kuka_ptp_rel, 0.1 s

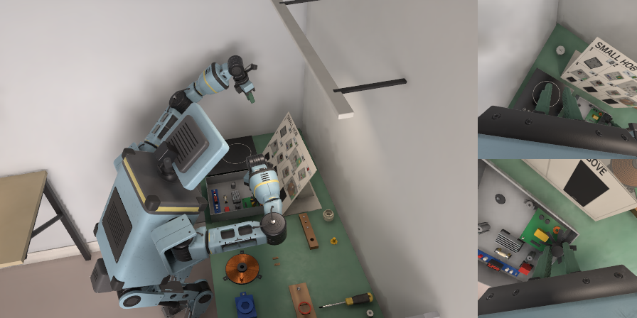R joints 126 27 -81 104 95 -99 46, 484 -87 99, 0 -1 -100, 53 -85 1, 22. L joints 152 25 -84 49 91 -105 25, 663 270 353, 29 -1 -96, 0 -100 1, 22. Torso joints 305. Base. Camera -58 -1140 1454, 30 67 -68, 88 -47 -8

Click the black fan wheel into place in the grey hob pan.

R: PTP_REL {A1 0.01, A2 -3.85, A3 -0.10, A4 -3.77, A5 -0.63, A6 0.16, A7 0.95}
R: GRIP(0.0)
